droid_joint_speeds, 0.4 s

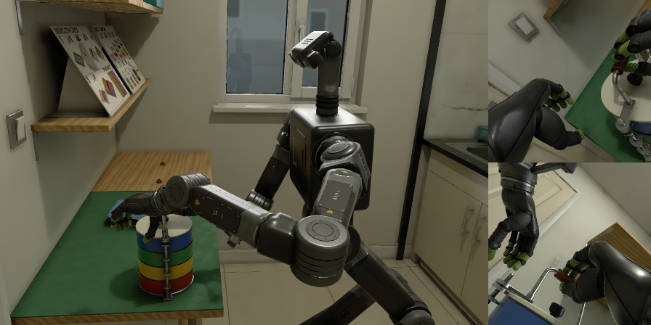R joints 27 1 -68 99 -95 -62 81, 466 101 244, 100 3 -9, 8 10 99, 12, tips 16 33 125, 21 61 125, 4 60 126, -12 57 121, -28 57 109. L joints 68 65 -62 112 72 -42 12, 527 215 224, 28 -20 -94, -77 55 -34, 50, tips 15 -15 125, 21 -79 126, 4 -80 125, -13 -79 122, -27 -82 109. Torso joints 271. Base. Camera 384 1144 700, -11 -94 -31, -99 11 3

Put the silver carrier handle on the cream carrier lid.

[0.00, 0.00, -0.01, -0.02, -0.01, -0.01, 0.03, 1.00, 0.000, 0.000, 0.000, 0.000, 0.000, 0.000, 0.000, 0.000, 0.000, 0.000, 0.000, 0.000, 0.000, 0.000, 0.000, 0.00, 0.00, 0.00, 0.00, 0.00, 0.00, 0.00, 0.48, 0.000, 0.000, 0.000, 0.000, 0.000, 0.000, 0.000, 0.000, 0.000, 0.000, 0.000, 0.000, 0.000, 0.000, 0.000, 0.000, 0.000, 0.000, 0.000]
